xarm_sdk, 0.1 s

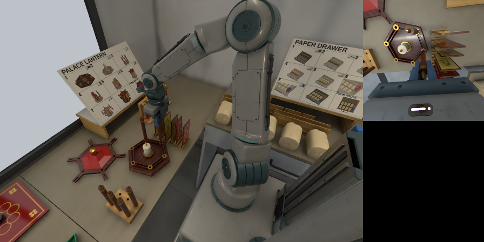R 447 -86 991, 0 0 -100, -1 -100 0, 17. Base. Camera 101 339 1525, 34 -63 -70, -87 -49 1
arm.set_servo_cartesian([447.3, -86.5, 990.7, 180.0, -0.1, -0.3])
arm.set_gripper_position(130)
base.move(0.0, 0.0, 0.0)

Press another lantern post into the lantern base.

arm.set_servo_cartesian([446.9, -85.6, 986.6, 180.0, 0.0, -0.3])
arm.set_gripper_position(0)
base.move(0.1, 0.0, 0.0)
